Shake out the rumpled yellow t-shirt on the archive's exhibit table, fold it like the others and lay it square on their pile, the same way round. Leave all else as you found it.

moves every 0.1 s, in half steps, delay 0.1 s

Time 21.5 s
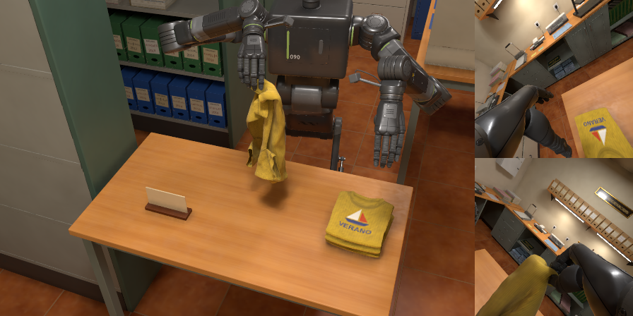C540 R505693558498590457496457410001t515538625i522555627m504554628r488547622l472549610e439689630 L586727523500600500521500598096t515512623i521394624m504394625r487393622l472396602e639726587

hold
hold
hold
hold
R499496502502496500500 L497498505499500504500t500499500i500501500m500501500r500501500l500501500
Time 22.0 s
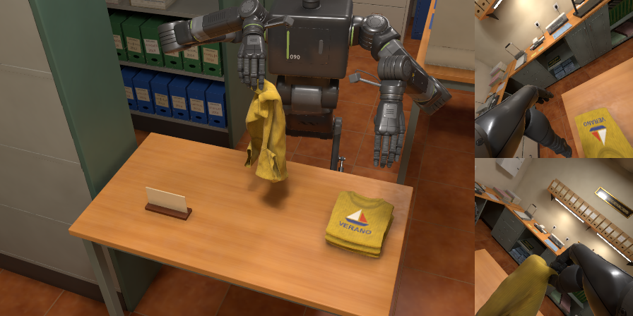C540 R505693558498590457496457410001t515538625i522555627m504554628r488547622l472549610e439689630 L586727523500600500521500598096t515512623i521394624m504394625r487393622l472396602e639726587

R499494502502492500500 L493500506500500510500t500494501i500506501m500507500r500507500l500505503
R496492501500488500500 L487504507505500519500t500495501m500501500
R496490501500486500500i497471485 L483504506506500525500t500485503i500508502m500506500r500508500l500506503
R496488501500482500500 L479506507508500531500t500496500i500503500m500502500r500501500l500499500
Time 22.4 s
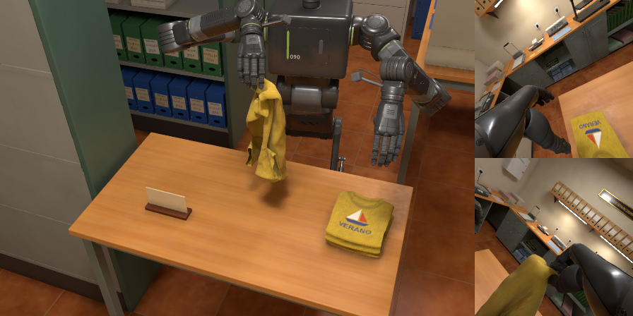C540 R505692557501591458503458409001t515538625i522555627m504553628r488547622l472549610e437690631 L583728524489599503521500598091t515505625i521401626m504397625r488400622l472401605e639729588

R496486501500480500500 L477508508506500534500t500497500i500503500m500505500r500503500l500502501
R496486501500480498500 L478508510506500534500t500498500i500501500m500502500
R494488501500480498500 L478508510506500534500t500478500i500511501m500508500
R494488501500480498500 L478508510508500533500t500499500i500501500m500501500l501500500
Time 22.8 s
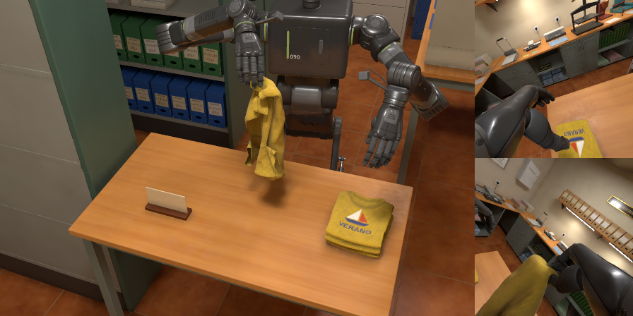C540 R504690557506591459513458410001t516538625i521555627m504553628r488547622l472549610e436691633 L579730525470595506521500598082t515500625i521404626m504402625r488403622l472402606e640734589

R494488499500480500500 L477510508508500533500t500490500i500506500m500504500l501500500
R496486499500482500500 L477510508508500533500t500513499i500494499m500498500
R496486501500482500500 L477510508506500534500l500501500
R496486501500480500500 L478510510507500535500
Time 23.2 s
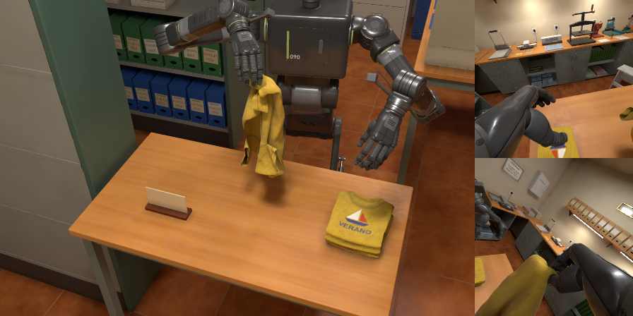C540 R503688557511591460524458412001t516538625i521555627m504553628r488547622l472549610e434693635 L573732526450586511521500598074t515495625i521407626m504405625r488403622l473403606e639741592

R496488501500480500500 L478510510506500534500
R496486499500480498500 L478510510508500533500
R496486499500480498500 L476510510508500533500
R494488499500480500500 L477512508508500535500
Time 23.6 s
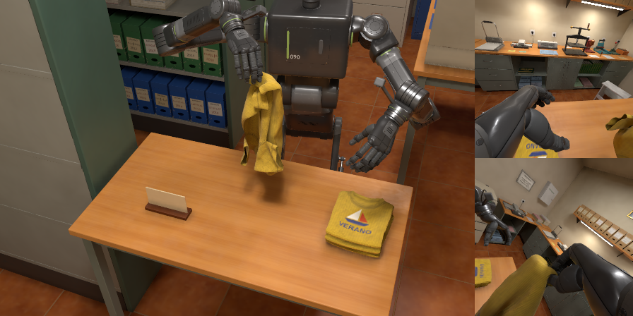C540 R503686556517591462536458416001t517538625i521556627m504553628r488547622l472549610e433694636 L568733528432572515521500598083t515502625i521404625m504404625r488403622l473403606e638749596

R494488501498480500500 L475514508506500534500
R496486501500480500500 L475512508506500534500
R496488501500480500500t505547471 L476512510506500534500
R496488501500482500500 L478512510508500533500
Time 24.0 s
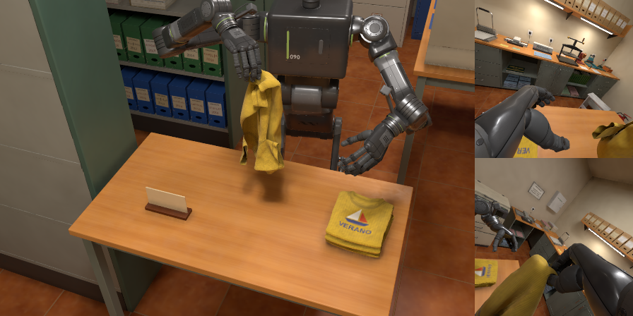C540 R502684556522591465548458423001t517538625i521556627m504552628r488547622l472549610e433695635 L562736529416551518521501598083t515502625i521404625m504404625r488403622l473403606e634759602

R498488500500484498500 L480512509507500529500
R503488503500488498500e519534469 L483508506506500523500
R499494504e535568448 L487504505502500516500e488514509
R495500503501498498500e532564455 L493500504502500510500e492510508
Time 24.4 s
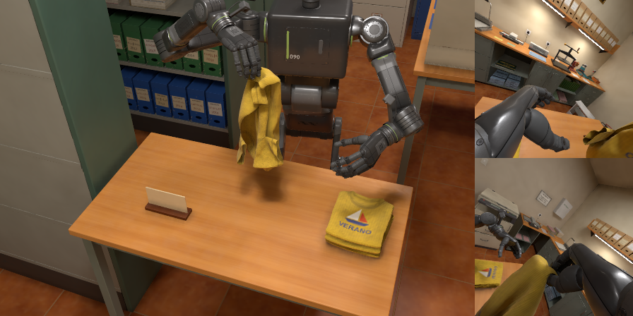C540 R502682556526591466554457428001t517538625i521556627m504552628r488547622l472549610e436702630 L559737530409536520521500598083t515502625i521404625m504404625r488403622l473403606e630765606

L499500502
hold
hold
hold
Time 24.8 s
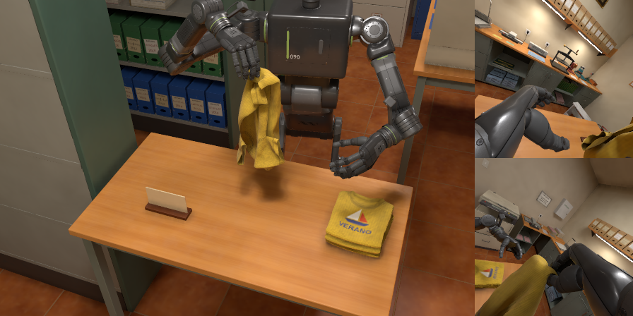C540 R501682556527591467554458427001t517538625i521556627m504552628r488547622l472549610e438706628 L558737530408534520521500598083t515502625i521404625m504404625r488403622l473403606e630765606

hold
hold
hold
hold
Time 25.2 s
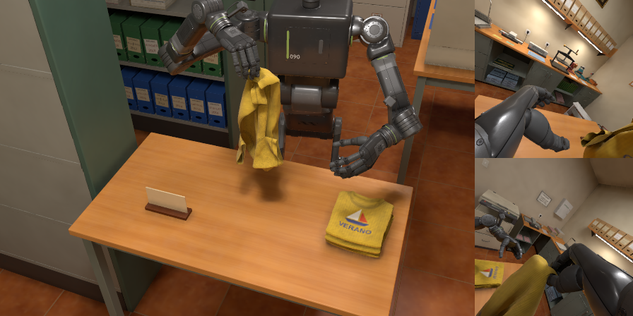C540 R501682556527591467554458427001t517538625i521556627m504552628r488547622l472549610e438706628 L558737530408534520521500598083t515502625i521404625m504404625r488403622l473403606e630765606

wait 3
L499496504
hold
hold
L501498504
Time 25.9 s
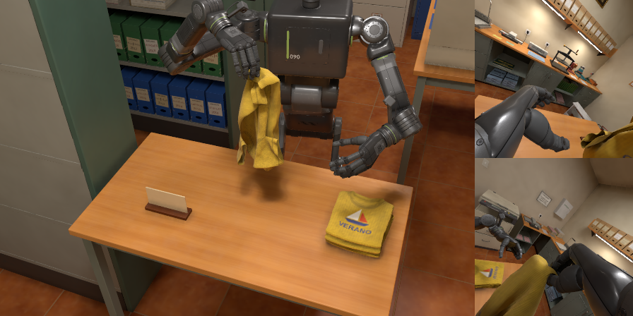C540 R501682556527591467554458427001t517538625i521556627m504552628r488547622l472549610e438705628 L558737531408534520521500598083t515502625i521404625m504404625r488403622l473403606e630765606

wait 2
R510496506499498502500e494482508 L500492502499504502500
R516494508499496502500e487468515 L500488500499510502500e497496497
R527492516e489468515 L500484500501516504500
R533494525500500500500e497484505 L498482499503522503500
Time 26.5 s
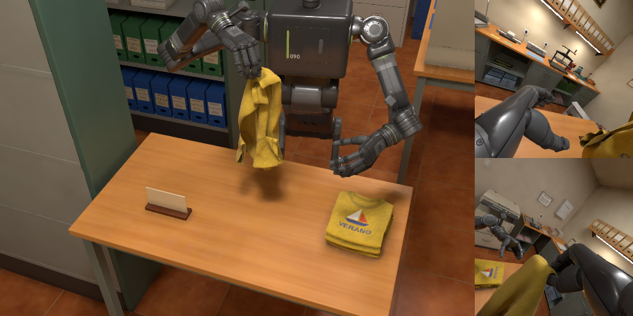C540 R503682557526591467555458428001t517538625i521556627m504552628r488547622l472549610e436701630 L558736531409533523525501597083t515502625i521404625m504404625r488403622l473403606e629764605

R540494529 L496476499503526505500
R542494529 L496474499501528506500
R544494528 L494474499501530506500
R544494528 L494474499501530506500
